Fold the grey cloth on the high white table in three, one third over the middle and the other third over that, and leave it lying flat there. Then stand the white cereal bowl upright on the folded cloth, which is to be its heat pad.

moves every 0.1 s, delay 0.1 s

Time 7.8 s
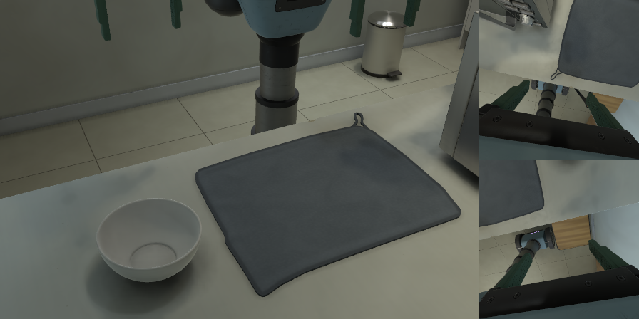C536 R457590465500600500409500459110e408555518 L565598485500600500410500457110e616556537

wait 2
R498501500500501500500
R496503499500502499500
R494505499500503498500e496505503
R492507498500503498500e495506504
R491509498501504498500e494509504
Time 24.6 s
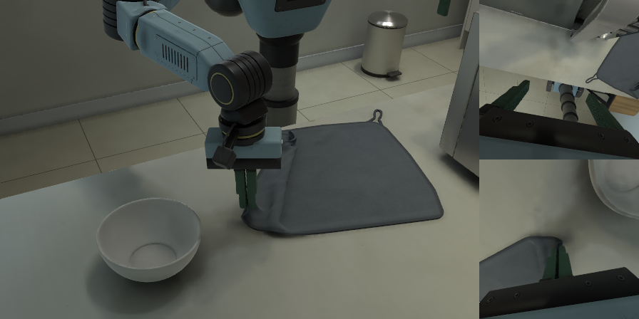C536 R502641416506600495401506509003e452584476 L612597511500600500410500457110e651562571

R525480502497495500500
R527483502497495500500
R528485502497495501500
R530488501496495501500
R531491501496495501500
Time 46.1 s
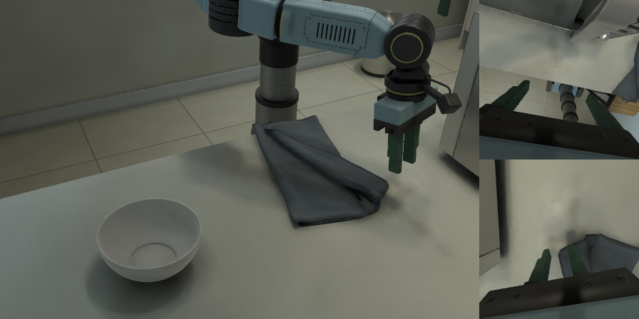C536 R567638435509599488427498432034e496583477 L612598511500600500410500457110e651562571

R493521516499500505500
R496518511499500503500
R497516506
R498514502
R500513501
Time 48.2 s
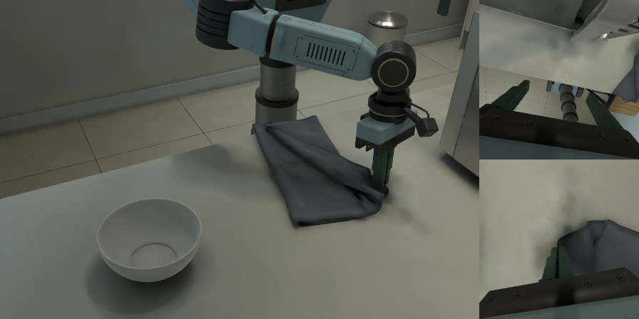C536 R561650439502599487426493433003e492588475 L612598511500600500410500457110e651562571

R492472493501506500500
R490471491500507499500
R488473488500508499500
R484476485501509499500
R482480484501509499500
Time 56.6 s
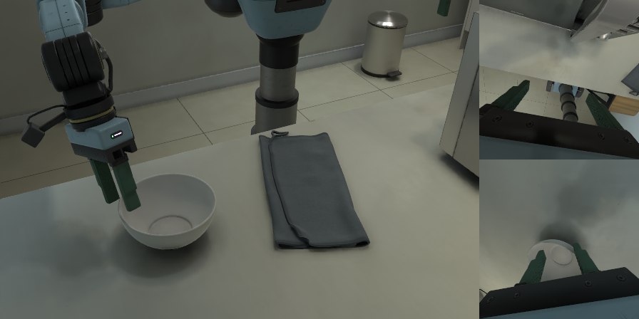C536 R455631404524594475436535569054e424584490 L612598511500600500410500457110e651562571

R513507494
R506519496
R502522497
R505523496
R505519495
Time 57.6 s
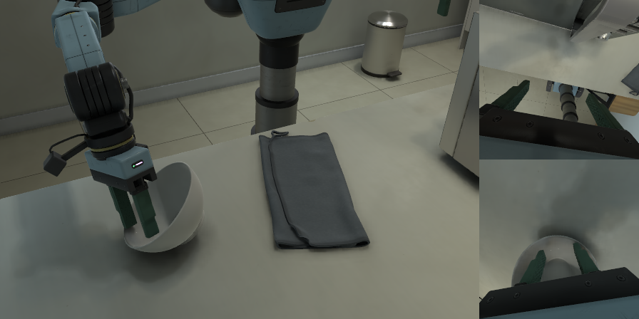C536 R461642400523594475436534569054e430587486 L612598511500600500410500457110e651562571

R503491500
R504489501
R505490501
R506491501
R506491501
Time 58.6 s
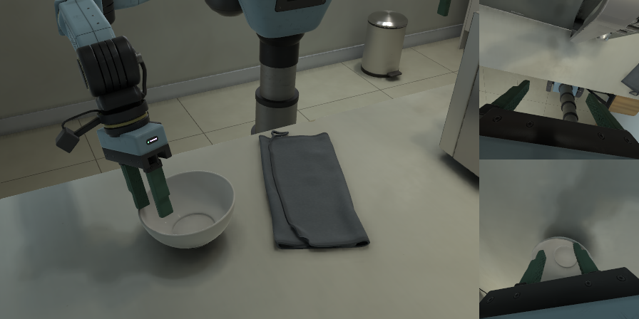C536 R467633401523594475436534569054e430583486 L612598511500600500410500457110e651562571

R509494502
R509495502
R508492502
R505488506
R502486511
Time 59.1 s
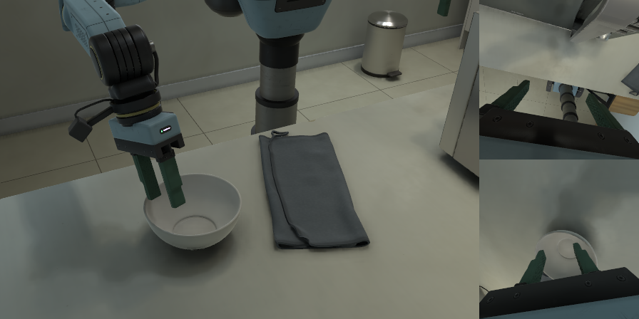C536 R471629402523594475436534569054e431582485 L612598511500600500410500457110e651562571

R497489519
R494494526500501499500
R493497530
R494497530
R495497525
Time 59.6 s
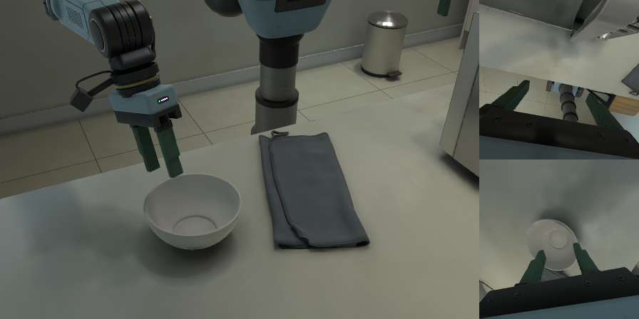C536 R469624415523594474437535569054e421581493 L612598511500600500410500457110e651562571

R496498518
R497500509
R499500502
hold
hold
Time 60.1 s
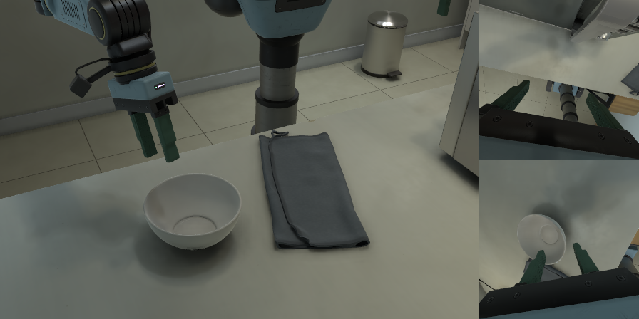C536 R467624421523594474437535569054e415582498 L612598511500600500410500457110e651562571

R500507501
R500516501501499500500
R500523500
R501527499
R502526498
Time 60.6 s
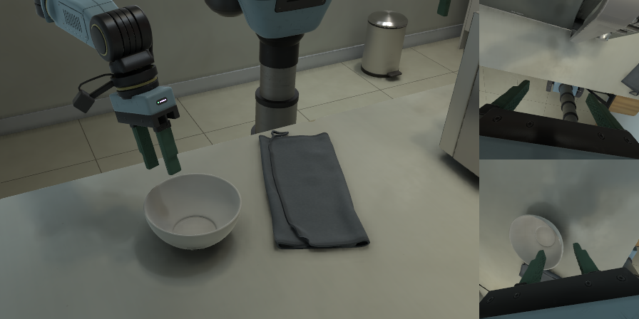C536 R468631421523594476436534569054e415583498 L612598511500600500410500457110e651562571

R503521497
R504518496
R504515496
R502509498
hold
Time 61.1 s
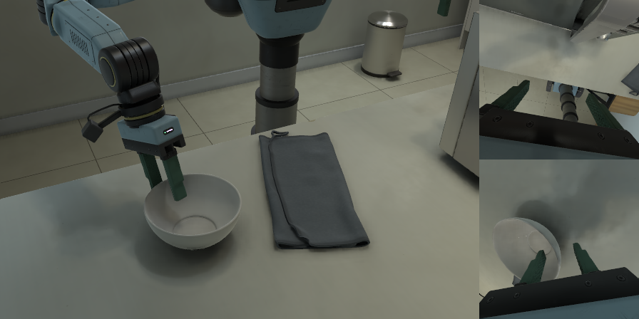C536 R469642420523594476436534569054e417586496 L612598511500600500410500457110e651562571

hold
R500499500500500500460
R500500500500500500460
R500500500500500500460
R500500501500500500463
hold
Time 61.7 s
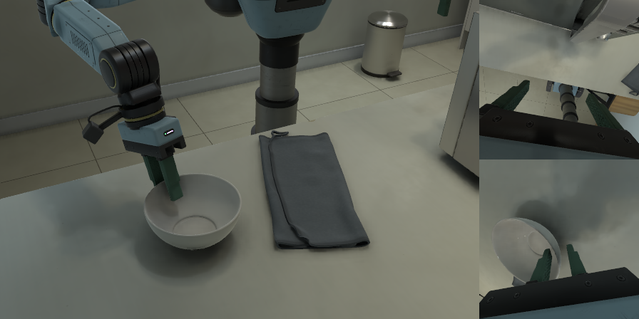C536 R470642420523594475436534569023e417586496 L612598511500600500410500457110e651562571

hold
R500497499
R500492499
R501484500
R502474501
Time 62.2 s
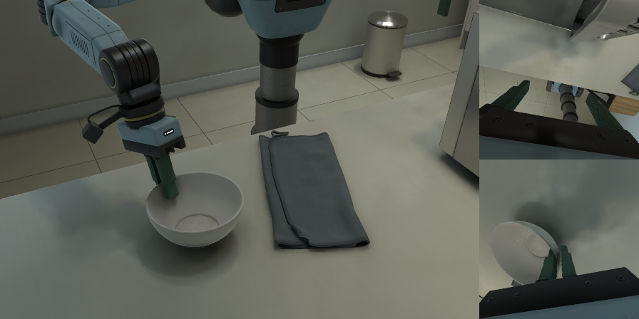C536 R469641420523594476436533569010e417586496 L612598511500600500410500457110e651562571

R505467503
R512466507499500499500e500489501
R521472512
R530481518
R537489522
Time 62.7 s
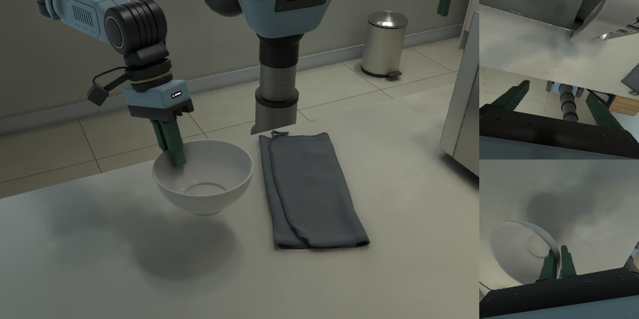C536 R474626423523594476436534569010e417581496 L612598511500600500410500457110e651562571

R539493523
R539496524
R540499524
R539502524
R539506524e515496489
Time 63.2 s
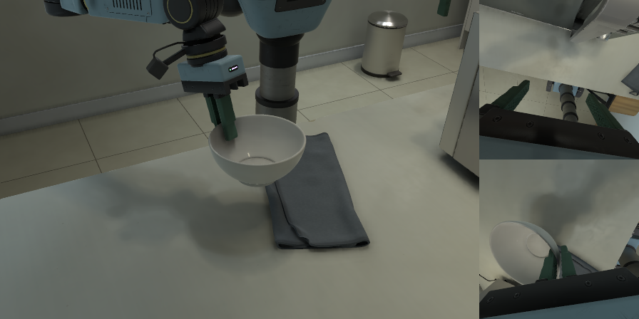C536 R495623435523594475436533569010e422580492 L612598511500600500410500457110e651562571

R537508523e516495489
R535508522
R531509519
R524507514
R515504509
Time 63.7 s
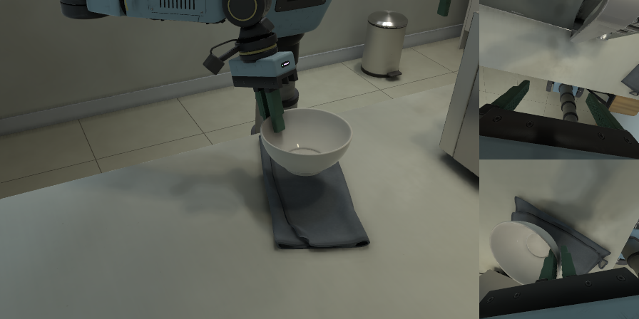C536 R515628447523594475436534569010e432579485 L612598511500600500410500457110e651562571

R507501505
hold
hold
R500499500499500499500
hold
R500500500
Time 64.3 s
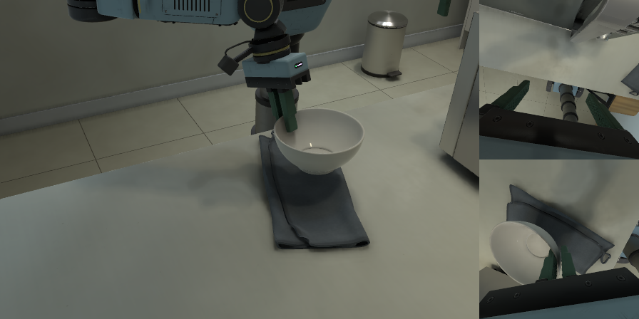C536 R519629450523594475436534569010e435579483 L612598511500600500410500457110e651562571

R499505500
R497511499
R496515499
R497517499
R499515500
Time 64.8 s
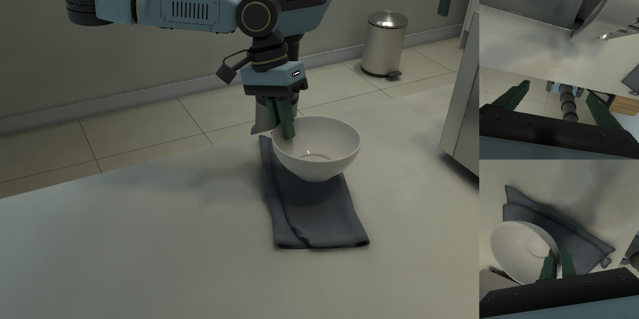C536 R518634449523594475436534569010e434581484 L612598511500600500410500457110e651562571

R499512500
R500510500
R500508500
R500504500
hold
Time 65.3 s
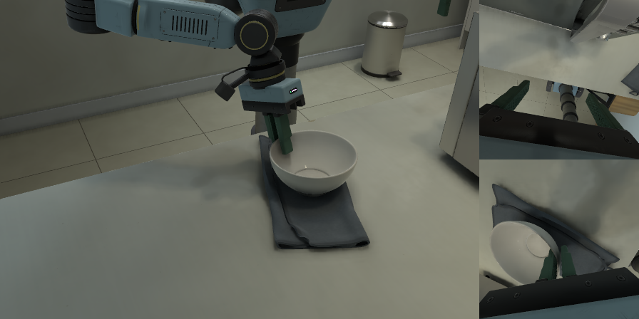C536 R518641449523594475436534569010e434584484 L612598511500600500410500457110e651562571

hold
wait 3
R500501500500500500540
R500501500500500500540
R500500500500500500540
R500500500500500500527
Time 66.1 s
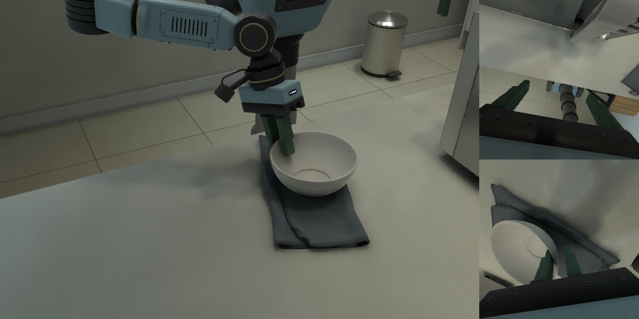C536 R518641449523594475436534569028e434584484 L612598511500600500410500457110e651562571

hold
hold
hold
hold
R499497501
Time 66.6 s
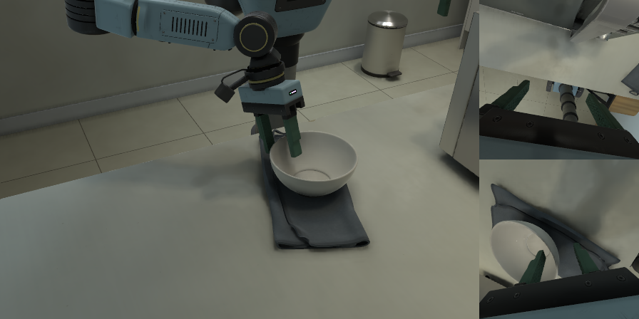C536 R518641449523594475436534569055e434584484 L612598511500600500410500457110e651562571

R499491502
R498483503
R495473504e495486504
R493466505
R489464507
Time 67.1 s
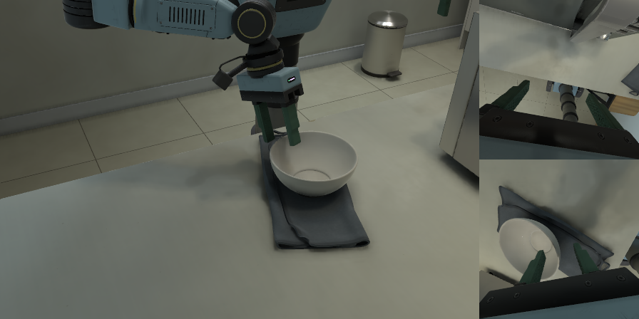C536 R517634450524594475436535569055e432581485 L612598511500600500410500457110e651562571

R483465508
R472466510
R465468512
R465473512
R469478510
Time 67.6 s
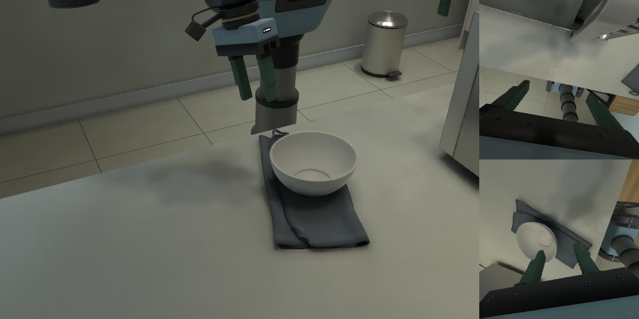C536 R505615456524594475436535569055e422576493 L612598511500600500410500457110e651562571

R477484507
R485490505
R493495502
hold
hold
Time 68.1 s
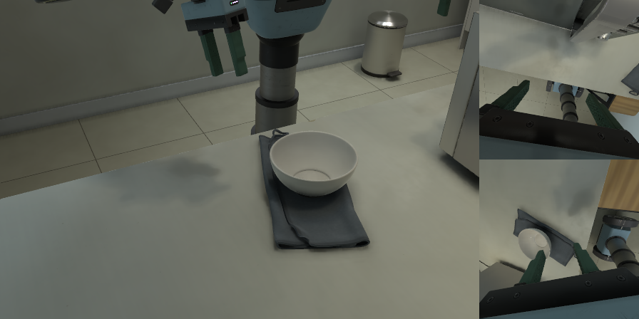C536 R494607460524594475436535569055e414577500 L612598511500600500410500457110e651562571

hold
hold
hold
hold
hold
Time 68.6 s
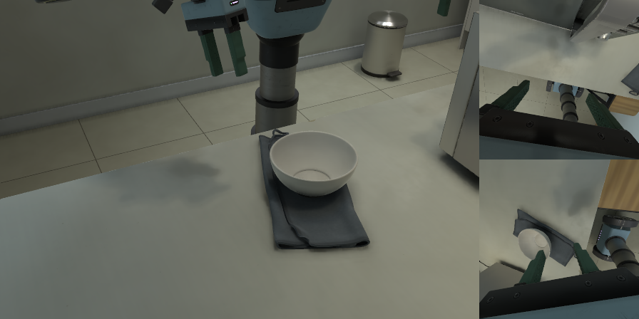C536 R494607459524594475436534569055e414577499 L612598511500600500410500457110e651562571

hold
hold
hold
hold
hold
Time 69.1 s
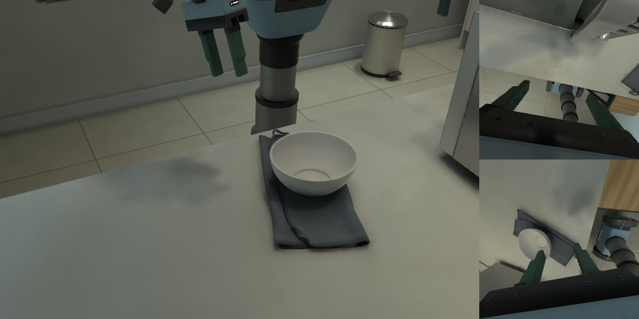C536 R494607459524594475436534569055e414577499 L612598511500600500410500457110e651562571

done
